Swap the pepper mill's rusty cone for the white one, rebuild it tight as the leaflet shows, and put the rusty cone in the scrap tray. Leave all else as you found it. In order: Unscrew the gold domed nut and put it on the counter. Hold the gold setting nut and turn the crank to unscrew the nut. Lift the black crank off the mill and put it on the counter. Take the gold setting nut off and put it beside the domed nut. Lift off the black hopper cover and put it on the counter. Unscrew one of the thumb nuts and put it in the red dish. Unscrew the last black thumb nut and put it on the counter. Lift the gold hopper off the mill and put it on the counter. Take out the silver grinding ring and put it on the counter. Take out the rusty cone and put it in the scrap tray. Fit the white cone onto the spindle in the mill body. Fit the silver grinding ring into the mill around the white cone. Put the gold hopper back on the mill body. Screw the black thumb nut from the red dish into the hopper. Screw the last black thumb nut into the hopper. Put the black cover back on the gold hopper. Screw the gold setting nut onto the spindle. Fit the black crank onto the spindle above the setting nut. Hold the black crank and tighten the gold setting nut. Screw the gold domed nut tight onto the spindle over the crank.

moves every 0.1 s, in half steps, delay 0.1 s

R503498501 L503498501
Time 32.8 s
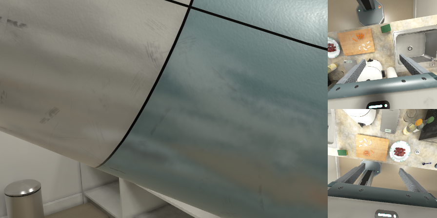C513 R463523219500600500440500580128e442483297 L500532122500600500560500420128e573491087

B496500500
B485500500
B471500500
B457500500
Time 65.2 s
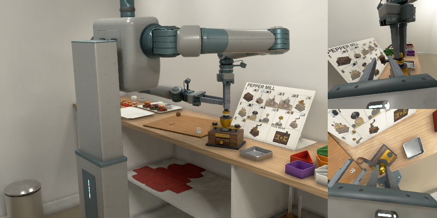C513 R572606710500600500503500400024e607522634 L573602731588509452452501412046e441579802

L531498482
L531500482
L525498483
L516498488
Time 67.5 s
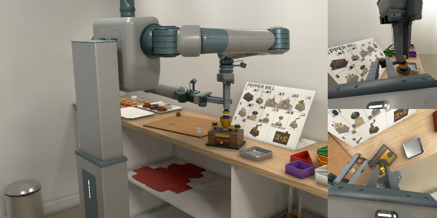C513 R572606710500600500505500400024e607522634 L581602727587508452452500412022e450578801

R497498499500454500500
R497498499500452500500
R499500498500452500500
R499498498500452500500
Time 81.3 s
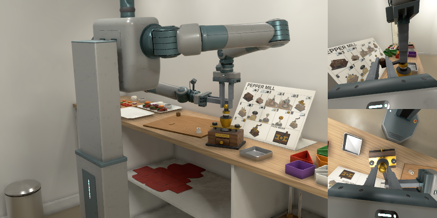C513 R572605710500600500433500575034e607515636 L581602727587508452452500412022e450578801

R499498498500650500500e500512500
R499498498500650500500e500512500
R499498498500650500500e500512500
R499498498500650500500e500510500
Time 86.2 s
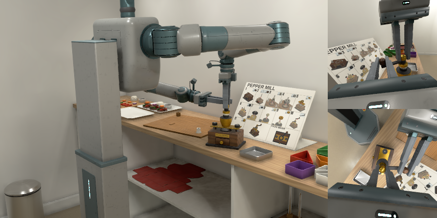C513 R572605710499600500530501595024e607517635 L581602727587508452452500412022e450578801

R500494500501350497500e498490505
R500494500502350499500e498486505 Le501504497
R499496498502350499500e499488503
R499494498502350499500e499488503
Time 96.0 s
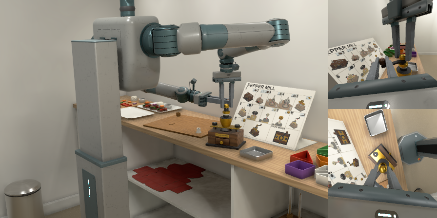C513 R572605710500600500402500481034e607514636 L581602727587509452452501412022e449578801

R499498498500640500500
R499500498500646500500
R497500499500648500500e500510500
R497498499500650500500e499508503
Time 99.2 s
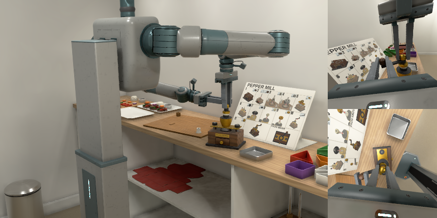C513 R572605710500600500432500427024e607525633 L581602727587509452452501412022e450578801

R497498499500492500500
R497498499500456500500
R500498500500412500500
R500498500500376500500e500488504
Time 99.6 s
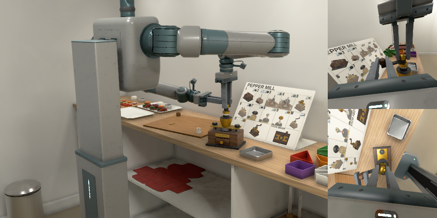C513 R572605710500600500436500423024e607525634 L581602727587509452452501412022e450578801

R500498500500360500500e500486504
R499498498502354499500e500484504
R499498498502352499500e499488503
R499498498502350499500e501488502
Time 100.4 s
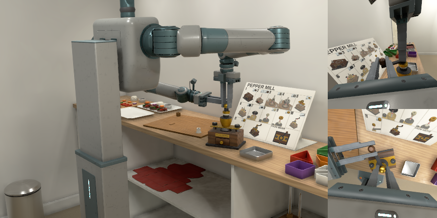C513 R572605710500600501573501432024e607521634 L581602727588508452452500412022e450578801

R498496497499350498500e499490507
R498496497499350498500e498488508
R501496497499352498500e498488508
R501496497501352497500e498488508
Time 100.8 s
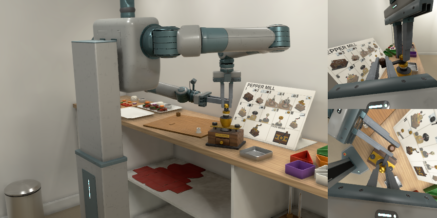C513 R572605710499600501600501506024e607519634 L581602727587508452452500412022e450577802

R501496497501350497500e499488507 Le500506496
R501496497501350497500
R501496497501350497500
R501496497501350497500
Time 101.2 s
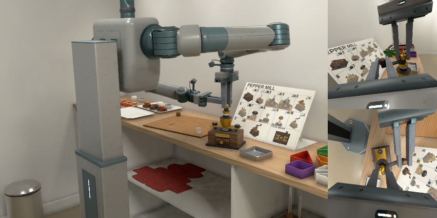C513 R572605710498600500565501576024e607518634 L581602727587508452452501412022e450578802

R502496499501350497500e500488504
R501496497501350497500e498486505
R501494497501352497500e498486505
R499494498502352499500e499490503
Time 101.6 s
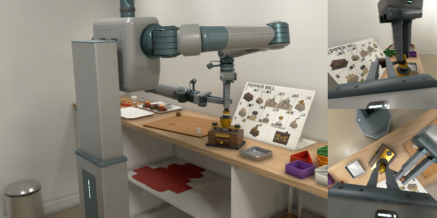C513 R572605710499600500489500599024e607516635 L581602727588509452452500412022e450578801

R499494498502350499500e499490503
R499498498500350500500
R499498498500350500500
R499498498500350500500
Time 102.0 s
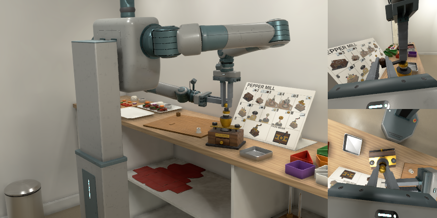C513 R572604710500600500421500561024e607514635 L581602727587509452452501412022e450578801

R499498498500358500500e499494503
R499498498500396500500
R499498498500440500500
hold
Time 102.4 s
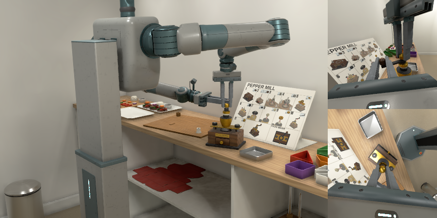C513 R572604710500600500401500490024e607514636 L581602727588508452452501412022e450578801

hold
hold
hold
R497494499
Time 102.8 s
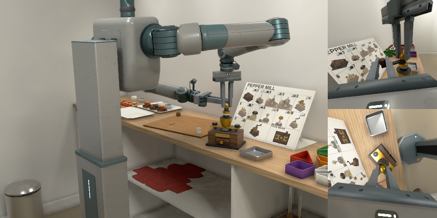C513 R572604710500600500402500479024e607513636 L581602727588508452452501412022e450578801

R497492499
R497488499
R497488499
R497482499
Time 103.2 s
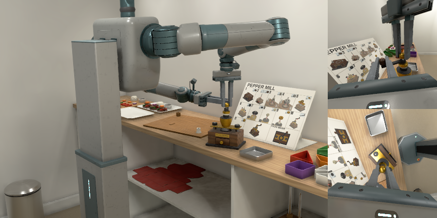C513 R572603710500600500402500479024e607513636 L581602727587509452452501412022e450578801

R499476498
R499470498
R499468498
R499476498
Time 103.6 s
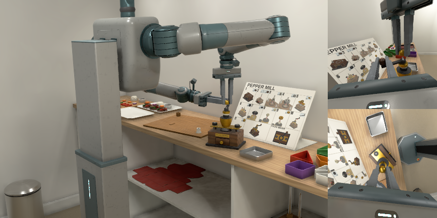C513 R572600710500600500402500479024e607511635 L581602727587508452452501412022e450578801

R499484498
hold
hold
hold
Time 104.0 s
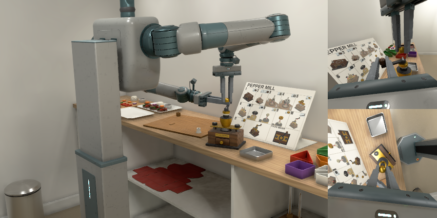C513 R572598710500600500402500479024e607510635 L581602727587508452452501412022e450578801

R517502470500514500500 L498496497500500500520
R537506440500530500500 L495496498
R556510416500544500500e509506403 L481498506
R564512406500550500500 L464498513
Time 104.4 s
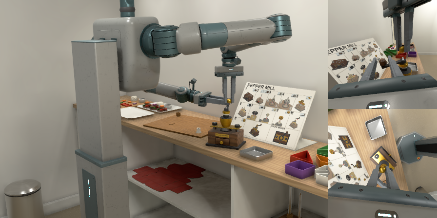C513 R576598705500600500401500488024e607510631 L580602728587508452452500412042e450578801

R566512405500550500500 L448498522
R567514407499550498500 L442500524500500500503
R569528403499550498500 L446508505499500498500
R573542397499548498500 L456516479497500495503e446560462
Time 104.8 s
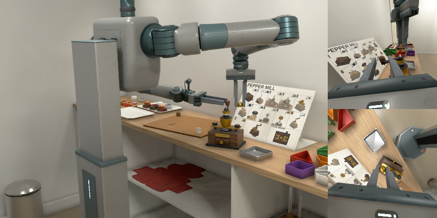C513 R586601690500600500401500515024e608511613 L573602731587509452452500412045e441580802

R574556391500548500500e483528388 L463522454496500493500e455576445
R575560389500546500500 L466524444496500493503e454588427
R575562389500546500500 L466526439496500493500e447598410
R575562389499546498500 L465526442498500492503e442604393
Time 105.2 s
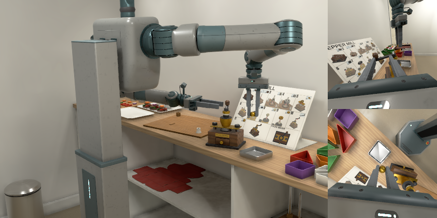C513 R598609674499600500408499540024e605516595 L567606725587505452452500412051e433589795

R575564389499546498500 L466528444497500490500e442604381
R577562388499546498500 L469526446e447592383
R579562388499546498500 L487518457496498493500e474564414
R575566393499544498500 L507510468e505534451
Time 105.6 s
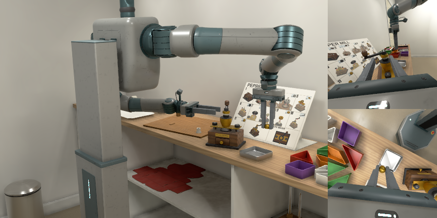C513 R610619656499600500421499561024e601520579 L563611716587501452452501413054e424604779

R552578422499538498500 L524502477e531512485
R527594455499530498500 L530500481e544498505
R508606482499524498500 L533498481e549492514
R499608494499518498500 L533500481e554488518
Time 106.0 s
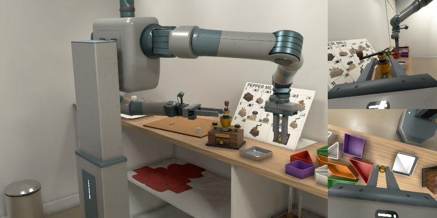C513 R618630644499600500434499575024e597524572 L565612712588500452452501412054e426608774

R497588499 L533500481e554486518
R497562499502506499500 L530502481
R497542499502504499500 L530500481
R496532500 L530500483e554482518
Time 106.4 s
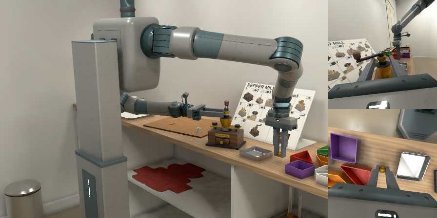C513 R619646644500600499440500580024e599530576 L571612710588499452452501412054e434607776

R497522499 L521498488e543482519
R500514500 Le529484516
R500510500
R498506501
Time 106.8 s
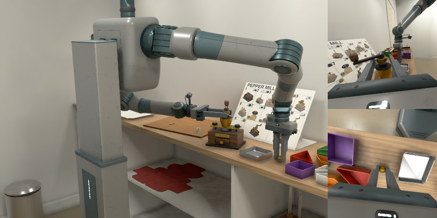C513 R619650644500600500441500581024e599532578 L575612707588499453453501412054e440604778

hold
hold
hold
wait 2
R497496502
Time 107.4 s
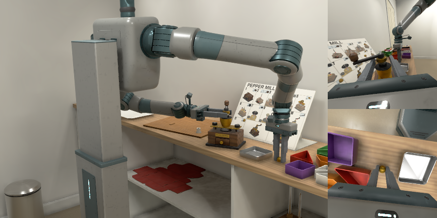C513 R619651644500600500441500581024e599533578 L575612707588500452452501412054e440604778

L496496500
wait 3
R497498502500500500516 L497496499500500500493
hold
L498496501
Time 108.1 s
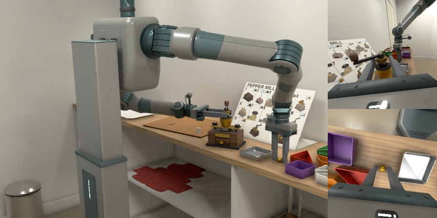C513 R619651644500600500441500581040e599533579 L575612707588500452452501412047e440604778

hold
R497494499 L498496501500500500493
R497472499 Le498508492
R498448501 L497498502
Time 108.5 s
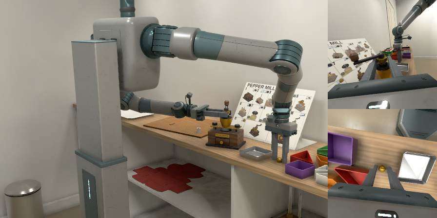C513 R618651644500600500441500581040e599533579 L575612708588500452452501412040e440604779

R498428501
R497422499 L496498500
R497440499
R496464500
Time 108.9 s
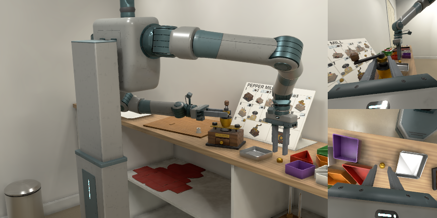C513 R619641644500600500441500581040e598529575 L575612708588500452452501412040e439605777

hold
hold
hold
hold
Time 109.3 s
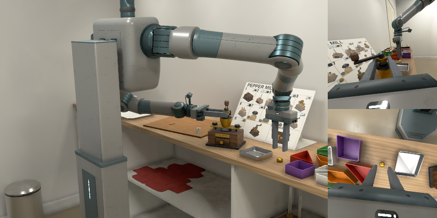C513 R618638644500600500441500581040e598528574 L575613708588500452452501412040e439606776

R481464522500500500496 L497496499500500500480
R462432547500500500492
R449404568
R441396575499500498497e518462536
R439392576
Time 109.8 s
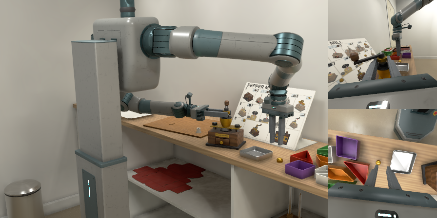C513 R616633648500600500441499581032e598525575 L575613708588500452452501412035e439605777

R438390574500500500496
R438390577
R436390578498500501495
R436392582
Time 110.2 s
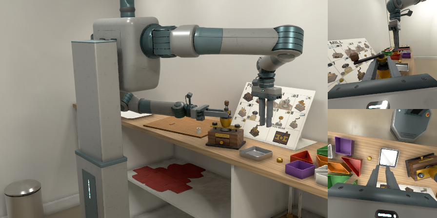C513 R606614662501600501441500581025e601519581 L575613708588500452452500412035e440605777

R440400585498500501497e521450582
R438428593 Le500502496
R435458601500500500497
R432480607
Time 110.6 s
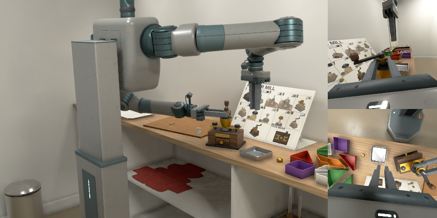C513 R597599675500600500441500581017e605512593 L575613708588500452452500412035e440604778

R431490610500500500496
R431494610
R432496612
R432496612e496498631
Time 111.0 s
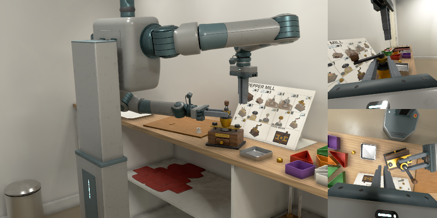C513 R587596692500600499441501581009e608510612 L575613708588500452452500412035e439605777

R431494613e490496632 Le503500501
R431494613e484496631
R429494614503500501491e477500630
R430496611e472502626 Le499504494
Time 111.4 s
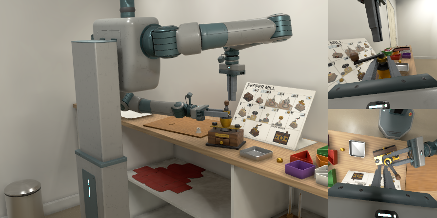C513 R577596710500600499441501581009e607509633 L575613708588500452452500412035e440605778

R435498604
R451508576
R472518544
R487528517
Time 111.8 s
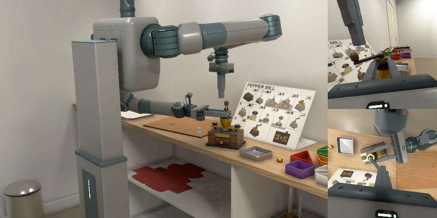C513 R567596726500600500441500581000e603510652 L575613708588500452452500412035e440605777

R495534503
R497536499
R499534498
R499526498
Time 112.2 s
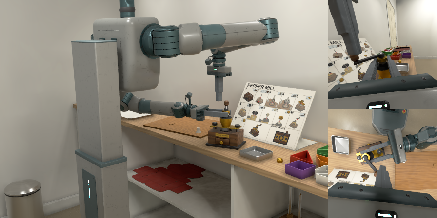C513 R566601729500600500441500581000e602513655 L575613708588500452452500412035e440605777

hold
hold
hold
hold
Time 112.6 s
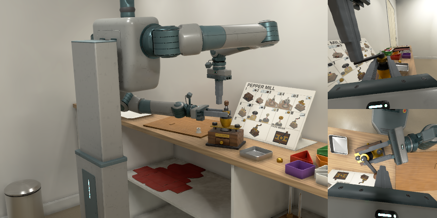C513 R566604729500600500441500581000e602516655 L575613708588500452452500412035e439605777

hold
hold
R498498497
hold
hold
R499498498
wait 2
R508498502
R518498504
R525498504
